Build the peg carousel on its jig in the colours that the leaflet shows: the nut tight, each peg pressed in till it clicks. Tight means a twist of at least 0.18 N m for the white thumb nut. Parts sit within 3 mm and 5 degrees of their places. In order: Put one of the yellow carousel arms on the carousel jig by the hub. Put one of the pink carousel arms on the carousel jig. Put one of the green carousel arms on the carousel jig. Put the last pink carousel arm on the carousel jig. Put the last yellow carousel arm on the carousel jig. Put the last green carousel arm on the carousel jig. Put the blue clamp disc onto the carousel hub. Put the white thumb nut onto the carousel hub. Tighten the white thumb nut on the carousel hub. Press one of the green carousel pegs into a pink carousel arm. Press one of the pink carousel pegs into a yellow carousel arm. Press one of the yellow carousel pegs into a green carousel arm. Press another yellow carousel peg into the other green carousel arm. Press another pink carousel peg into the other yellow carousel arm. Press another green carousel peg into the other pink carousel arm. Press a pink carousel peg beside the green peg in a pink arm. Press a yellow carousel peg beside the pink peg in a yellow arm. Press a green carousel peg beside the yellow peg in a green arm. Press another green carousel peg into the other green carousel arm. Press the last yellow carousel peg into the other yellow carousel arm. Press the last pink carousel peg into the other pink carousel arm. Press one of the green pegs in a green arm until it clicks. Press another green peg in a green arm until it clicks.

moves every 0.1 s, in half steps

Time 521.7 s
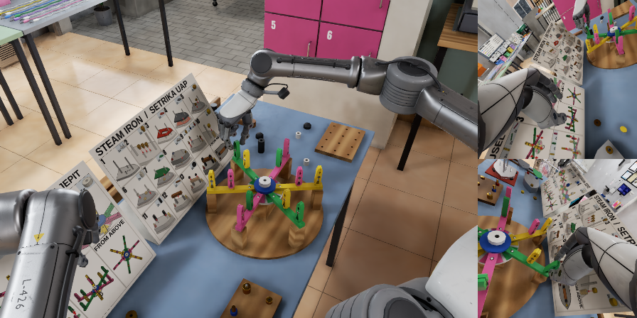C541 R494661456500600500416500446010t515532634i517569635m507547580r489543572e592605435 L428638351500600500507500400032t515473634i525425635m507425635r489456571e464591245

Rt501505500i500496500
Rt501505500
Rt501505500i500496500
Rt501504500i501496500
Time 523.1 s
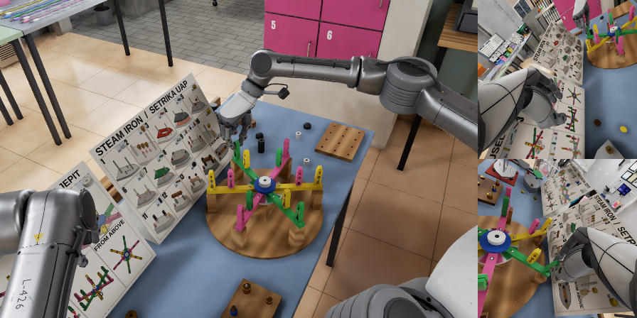C541 R494661456500600500416500446000t517539634i517563635m507548574r489543566e592605435 L427638351500600500507500400032t515473634i525425635m507425635r489456571e464591245

R504498498500504500500t501513496m500500497r500501497
R504498498500510500500t501513496m500500497r500501497
R504496498502512501500t501513496m500500497
R504496498502512501500t501513496m500500497r500501498
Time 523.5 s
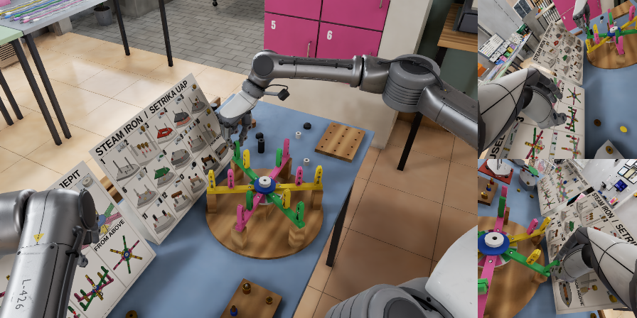C541 R494661456500600500413500451000t517539634i517563635m507548570r489545562e594604436 L427638351500600500507500400032t515473634i525425635m507425635r489456571e464591245

R504498498500510500500t501513496m500501498
Rt501513496r500502499
R503496500t501513496
Rt501513496
